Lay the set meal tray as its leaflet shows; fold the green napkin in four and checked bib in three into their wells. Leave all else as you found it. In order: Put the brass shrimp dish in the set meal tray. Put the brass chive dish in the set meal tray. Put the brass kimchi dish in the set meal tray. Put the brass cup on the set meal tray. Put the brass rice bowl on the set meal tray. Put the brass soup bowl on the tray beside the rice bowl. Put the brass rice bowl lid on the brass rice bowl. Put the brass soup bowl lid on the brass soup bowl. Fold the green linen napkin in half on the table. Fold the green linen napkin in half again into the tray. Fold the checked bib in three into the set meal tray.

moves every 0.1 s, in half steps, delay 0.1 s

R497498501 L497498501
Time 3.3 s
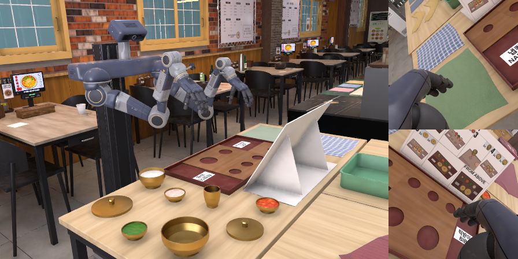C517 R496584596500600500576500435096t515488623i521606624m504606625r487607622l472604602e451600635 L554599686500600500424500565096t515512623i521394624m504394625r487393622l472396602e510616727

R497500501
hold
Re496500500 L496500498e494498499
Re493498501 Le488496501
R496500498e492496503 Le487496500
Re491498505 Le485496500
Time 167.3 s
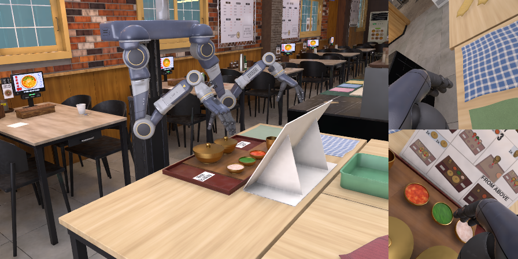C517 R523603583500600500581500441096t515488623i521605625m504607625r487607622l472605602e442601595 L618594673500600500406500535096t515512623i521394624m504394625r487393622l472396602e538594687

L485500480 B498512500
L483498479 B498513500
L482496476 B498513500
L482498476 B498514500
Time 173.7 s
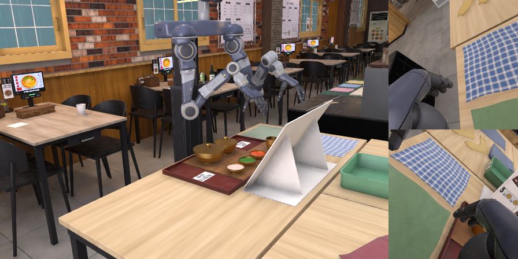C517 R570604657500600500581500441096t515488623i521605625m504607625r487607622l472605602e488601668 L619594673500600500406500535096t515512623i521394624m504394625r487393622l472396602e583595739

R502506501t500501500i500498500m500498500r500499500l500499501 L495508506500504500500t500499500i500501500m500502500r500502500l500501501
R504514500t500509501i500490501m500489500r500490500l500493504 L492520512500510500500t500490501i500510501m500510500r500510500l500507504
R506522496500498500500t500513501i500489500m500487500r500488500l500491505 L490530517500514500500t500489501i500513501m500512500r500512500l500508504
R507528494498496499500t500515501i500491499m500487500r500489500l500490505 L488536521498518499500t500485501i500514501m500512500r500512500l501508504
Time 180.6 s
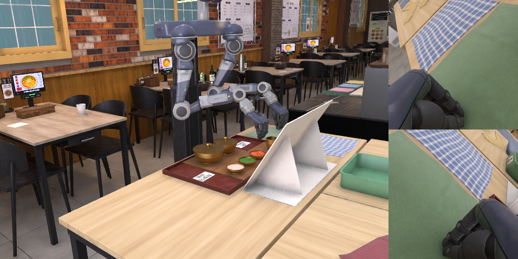C517 R578636653502600499584498446000t514539625i521547624m504547625r487547622l473549610e479601667 L610636690502600498434502575000t514462626i521451625m504453626r488453622l472451609e528597750

L500506500t501486496i499506498m500503499
Lt502483494i499508497m500504498
L503504499
hold
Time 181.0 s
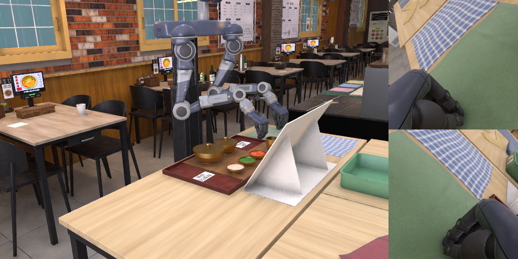C517 R578636653502600499584498446000t514541625i521549625m504547626r487547622l473549610e479601667 L610636690502600498434502575000t514459625i522451625m504453626r488453622l472451609e528597750

L500504500
L500506500
hold
R500508500
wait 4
R498506499
hold
hold
R498498499 L500496500
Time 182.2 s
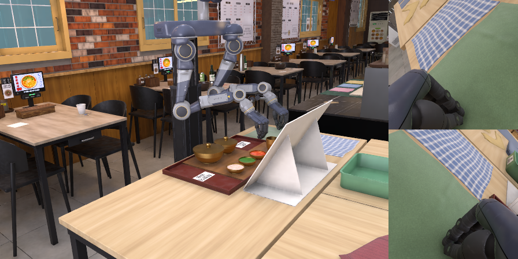C517 R578636653502600499584498446000t514541625i521549625m504547626r487547622l473549610e479601667 L610636690502600498434502575000t514459625i522451625m504453625r488453622l472451609e528597750

R498492499 L499488502
R500490500 L502488501
L499494502
hold
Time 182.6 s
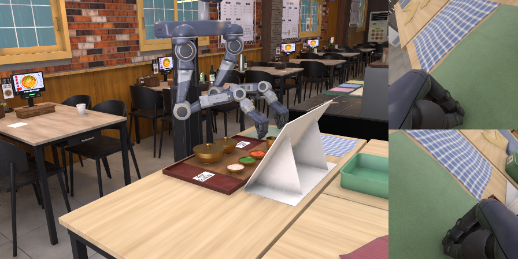C517 R578635653501600499584498446000t514541625i521549625m504547626r487547622l473549610e479601667 L611634690502600498434502575000t514459625i522451625m504453625r488453622l472451609e529597750

Lt501498499i499498500m500496500r500496500l500496500
Rt501503499i499501500m500503499r500504500l500504500
Rt501502500i500502501m500504500r500505500l499505500 Lt501499499i500498500m500496500r500495500l500496501
R502500496t501493501i500510502m500509501r500508500l498509501 L501500498501500503500t501506500i501488503m500491501r500491501l498491502
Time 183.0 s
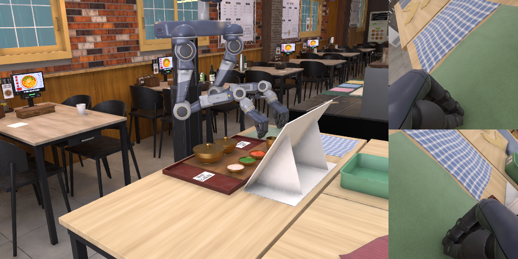C517 R578635653501600499584498446000t514541625i521550625m504549625r487549621l473550609e479601667 L610634690502600498434502575000t514460625i521451625m504450625r488450622l472448609e529597750

R507500494502500501500t501481500i501518501m500517501r500517501l497520501 L504500495t501517500i501478501m500484500r499481501l498481502
R510498492503500503500t501475499i500525499m500526500r500527501l500522500 L510502493504500502500t501523499i501473500m501476500r500478500l500480500
R513498491503500503500m500520499r500522500l501520499 L510502492505500503500i499481499l501481499
R513502491503500503500i499512499m500513499l502512499 L509502491503500503500t500511499i499488499m500487500r501490499
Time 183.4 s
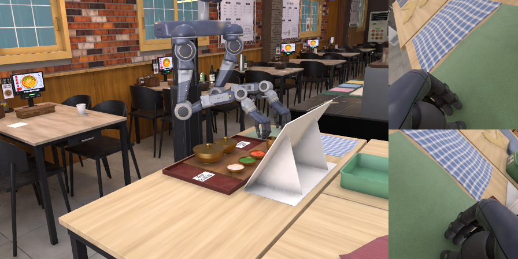C517 R580635652500600500584500446033t515522625i522571626m504570626r487571623l471572610e482601667 L612634689500600501434500575032t515478625i522429626m504431626r487430622l471428610e534598750

R511502490503500503500r500505499 L507504494501500503500r500493499l501493499
R505502494r500502500 L504504495501500503500i500498499
R502502496501500503500 L502502496502500501500
hold
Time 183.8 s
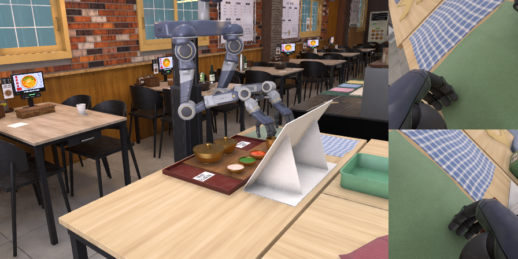C517 R582635650497600502584503446048t515516624i521578626m504578625r487579622l472580610e486601668 L614635687498600502434497575048t515485624i521422626m504422626r487421621l472419609e537599750

hold
hold
R499502502 L500500500
R499504502 L500504500
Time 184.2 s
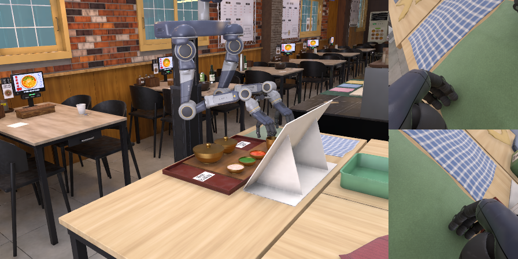C517 R583636650497600502584504446048t515515624i521578626m504578625r487579622l472580610e486601668 L614635687498600502434497575048t515485624i521422625m504422626r487421621l472419609e537599750

R499506502 L499506502
R497508501 L497508501
R497510501 L497510501m500499500
Lm501498500
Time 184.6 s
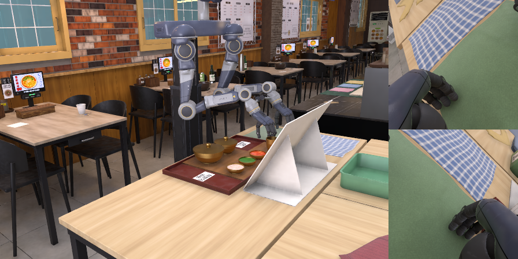C517 R583636650498600502584503446047t515515624i521578625m504578625r487579622l472580610e486601668 L614636687499600502434498575047t515485624i521422625m504423625r487421621l472419609e537599750

R497508501m501501500 L497508503
hold
Ri501502500 Lm500498501
Rm500501501 Li500499501
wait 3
R497510501
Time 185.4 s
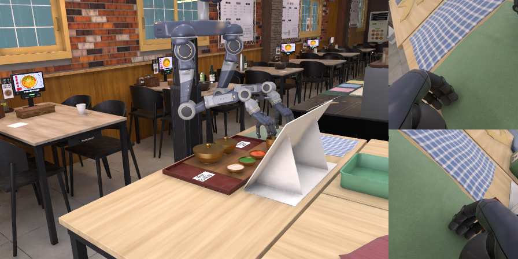C517 R583636650498600501584502446048t515515624i521578625m504578625r487579622l472580610e486601668 L614636687499600501434498575048t515485624i521422626m504421625r487421621l472419609e537599750

hold
Lm499499500
R497510501501500503500
Li500498500
hold
R497508501500500500500 L499508502500500500500
R495508502499500497500 L497508501498500499500
Ri500502501 L497508503498500499500
R497508501m499502501
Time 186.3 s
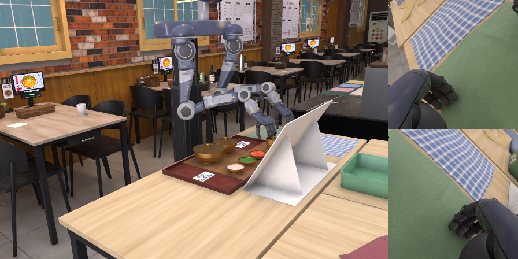C517 R583636650500600500584500446048t515516624i521579625m504578625r487579622l472580610e484601668 L614636687500600500434500575048t515485624i521422625m503421625r487421621l472419609e535599750

L499506502
Li501499500m501500501
L499508502
hold
L497508501
Ri500502500m500501501
hold
Li499500500
Rt500501500i500499499m500499500r500498500 Lt500499500i499501500m500502500r500501500l500502500
R497510501499500502500t500505500i500494500m500495500r500490500l500492500 Lt500490500i499510500m500510500r500510500l500510500
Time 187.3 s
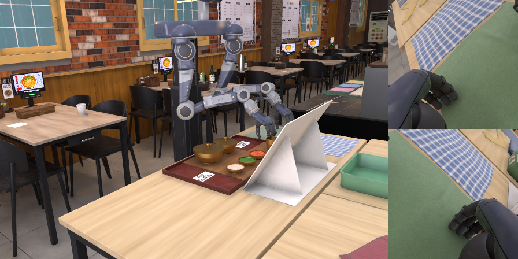C517 R583636650500600500584500446048t515516624i521579626m504578625r487579622l472580610e484601668 L614636687500600499434501575048t515485624i521421625m504421625r487421621l472419609e535599750

Ri500492500r500495500l500491500 Lt500497500i500502500m500501500r500506500l500505500
Ri500495500m500495500r500494500l500496500 Lt500492499i500504499m500501499r500505500l500504500
Rt500504500i500494500m500495500r500496500l500497499 L497510501t501489498i500505499m500502499r500504500l500503500
Rt500504500i500495500m500495500
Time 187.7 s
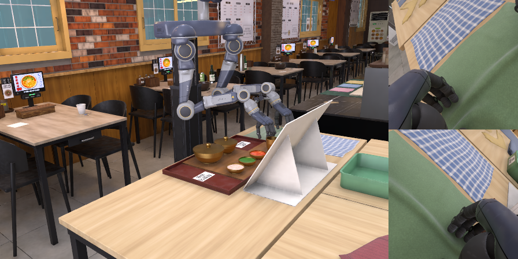C517 R583636650500600500584499446039t515518624i521573625m504572625r487571622l472573610e484601668 L614636687500600500434500575037t515478624i521426625m504425625r487428621l472426609e535599750

Rt500504500
Rt500505500 Lt500496500i500504500m500502500r500502500l500502500
Rt500505500 Lt500497500i500504500m500502500r500502500l500503500
Rt500502500r500498500l500497500 Li500504500m500502500
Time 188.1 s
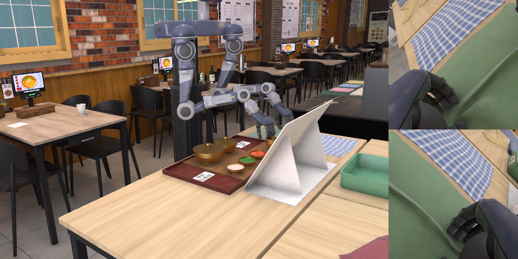C517 R583636650500600500584500446034t515520625i521570626m504569625r487568622l472571609e484601668 L614636687500600499434501575024t516469623i521430625m504430624r487432621l472430609e535599750

Rt501506499i500495499m500498500r500494500l500494500 L497510503t500497500i500505500m500503500r500503500l500503500
R496508498t501511498i500493498m500496499
Lt500497499i500504499m500503500r500503500l500502500
Rt501509498i500496499r500498500l501498500 Lt500499500i500504500l501503500
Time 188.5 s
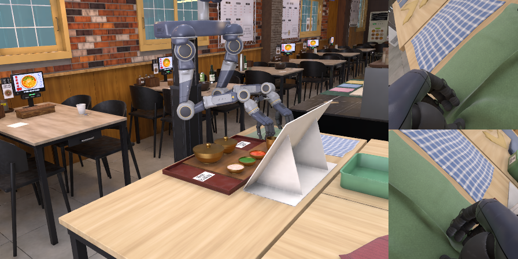C517 R583636650500600500584500446022t515528623i521564624m504565624r487563622l472565609e484601668 L614636687501600499434501575018t516466623i521433625m504433624r487435621l472433609e535599750

Ri500498500m500498500r500498500l501498500 Lt500502500i500502500r500502500
Rt500501500 Lt499504501i500500501m500500501
Rt500499501i500500501r500498500l500498500 Lr500502500l500501500
Rt500497501 Lt500503501
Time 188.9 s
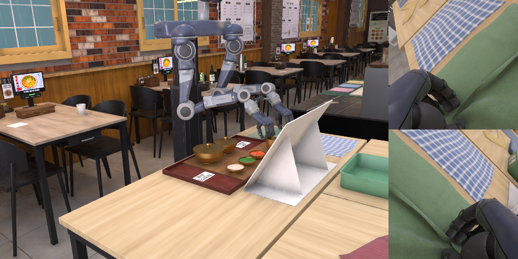C517 R583636650500600500584500446017t516531623i521562624m504563624r487560622l473563609e484601668 L614636687501600499434501575020t515469623i521434625m504434625r487438621l473436609e535599750

Rm500500501r500498500l500498500 Lt500502501
Rl500498500 Lt500502501l500501500
Rt499498501
Rt500499500m500499500 Lt500501500i500501500m500501500
R497508501t500508498i500496499m500497499r500499500 Lt500492498i500505499m500503499
Rt501518495i500491498m500494499 L497508503t501483494i500510497m500506498
Rt502524492i499487496m500493498 Lt502476491i500514496m500507498r500501500
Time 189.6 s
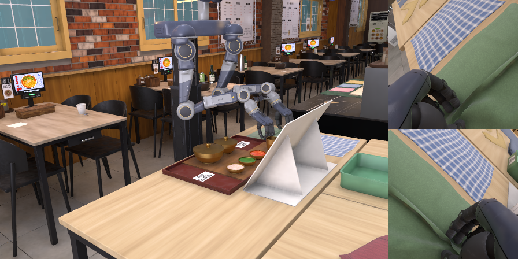C517 R583636650500600500584499446008t516536622i521559624m504560624r487558622l472561609e484601668 L614636687500600499434501575010t516462622i521438624m504436624r487438621l473437609e535599750

Rm500494498r500498500l500498500 L498506504m500506499l500501500
R496506500t502513495i499491497m500495499r500497500l500497500 L498506504i499507498r500502500l500502500
R496508500t502513495i500490497r500497500l500496500 Lt502489496i499509498m500503500r500503500l500503500
Rt502514495i500489497m500497500r500497500 Lt502488495l500503500
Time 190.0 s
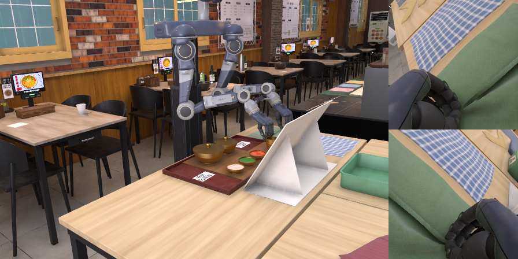C517 R583637650501600500584499446000t516544620i520556624m504554623r487556622l472558609e484601668 L614636687500600499434501575000t516454619i521442623m504442623r487440621l472438609e535599750

Rt502515493i500488496m501496499r500497500l500497500 Li500510497m500503499r500503500l500503500
Rt502515493i499487495r500497500l500497500 Lt502486494i500511497m500504499r500503500l500503500
Rt502516493i499486495m500496499r500497500l500497500
Rm500496499 Li499512496
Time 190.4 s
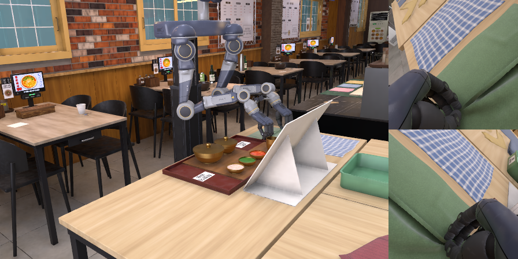C517 R583636650501600500584499446000t516544621i521555624m504553623r487552622l472554609e484601668 L614636687500600499434501575000t517454620i521442624m504444623r487444621l472442609e535599750

Lt501485493m500503499r500502500l500502500
R496510500t503517492i499486495m500495498r500498500l500498500 Li499513496m500503499
Rt502518492
R496508500 Lt502484493m500503499
Ri498486495 Li499513495m500504499r500501500l500501500
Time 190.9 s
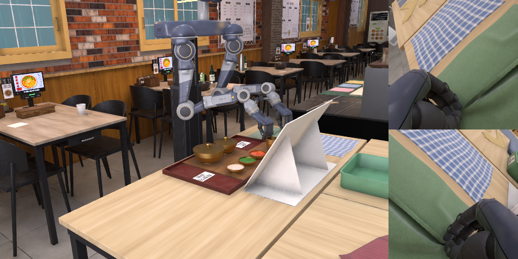C517 R583636650501600500584499446000t516544621i523555625m504551623r487550622l472552609e484601668 L614636687500600499434501575000t517455621i522443625m504446623r487446621l472444609e535599750

R497510501t502519491i497485494m501495498r500499500l501499500 Lt502483492
L497508503t501482492i498514495r500502500l500501500
Ll500501500
Ri499485494 Lm501503499
L499508502t502482491i499515494l500501500
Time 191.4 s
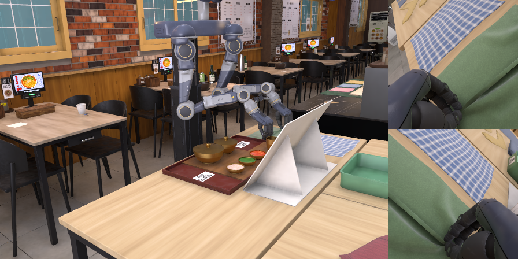C517 R583636650501600500584499446000t515544621i520554625m504551624r487549622l473551609e484601668 L614636687500600499434501575000t516454621i520442625m504447623r487448621l472445609e535599750

Lm500504498r500501500
Rr500499500l500499500 Lm500504498
R496504498m500495498 L501502503
R496496498 L499496502
R496486498t503520491i499484493 L499486502i500516494
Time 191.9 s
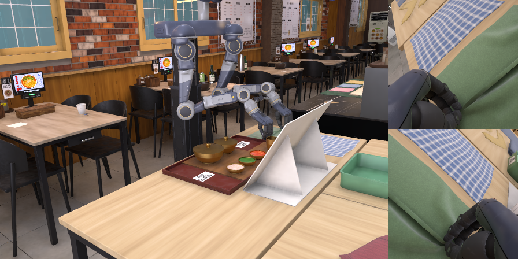C517 R583636650500600500584500446000t515543621i521554625m503551624r487548622l473550609e484601668 L614636687500600500434500575000t516454621i520442625m504447623r487449621l472446609e535599750

R498474499m501494498 L499474502
R498468499 L502466501
R501468498 L503466499t501481491l500501500
R504468495r500499500l500499500 L504468495
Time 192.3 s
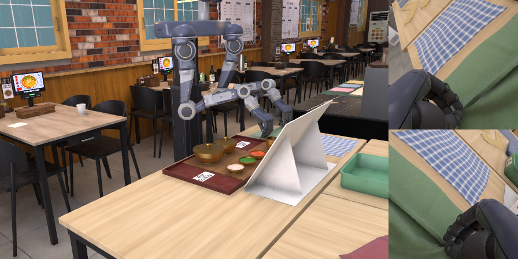C517 R583630649500600500584500446000t516544622i522554625m504551624r487548622l473550609e486601668 L614629687500600500434500575000t517454621i522442625m504448623r487449621l472446609e538599750

R505468494 L507468494
R508468493t503520490 L508468493m500504499
R508466493 L508468493r500501500
R508466493 L508468493
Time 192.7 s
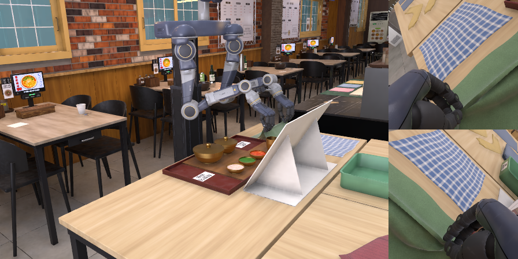C517 R585623648500600500584500446000t516544622i522554625m504551624r487547622l473549609e491601668 L616623685500600500434500575000t517454622i523442625m504448623r487449621l472447609e544600750

R506468492 L509468491t501481490i497517493l501501500
R509466491 L509468491
R509466491 L510468493
R508468493 L511468494
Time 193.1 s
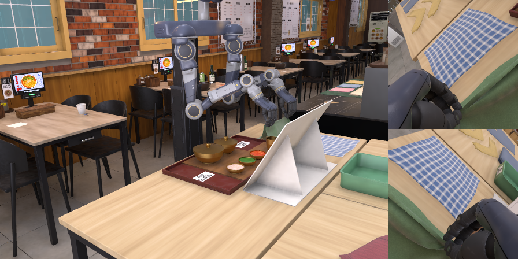C517 R587615646500600500584500446000t516544622i522554625m504551625r487547622l473549609e496600668 L618616683500600500434500575000t516454622i520442626m504449623r487450621l473448609e552601749

R506468492 L510466493m501503498
R506468492 L508466493
R508468493 L508468493i500518493
R508468493 L508468493
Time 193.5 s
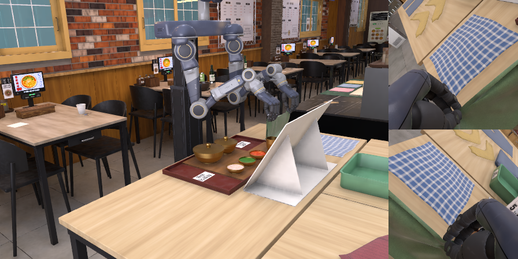C517 R589609644500600500584500446000t516544622i522554625m504551625r487547622l473549609e502599667 L621609681500600500434500575000t516453621i520441626m504448623r487450621l473448609e561601748

R506470492 L508468493
R505472494 L508472493
R504476495 L507476494
R502480496 L504482495
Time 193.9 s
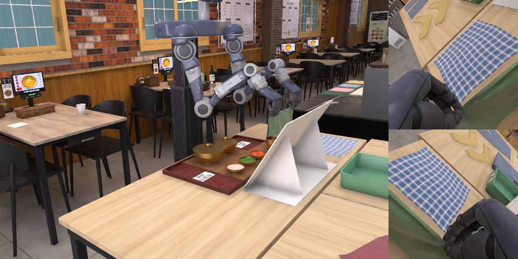C517 R591603643500600500584500446000t516544622i522554625m504551625r487547622l473549609e508598667 L623603680500600500434500575000t517453621i520441626m504448623r487450621l473448609e569600747

R502486496 L503486497
R501492498
hold
hold
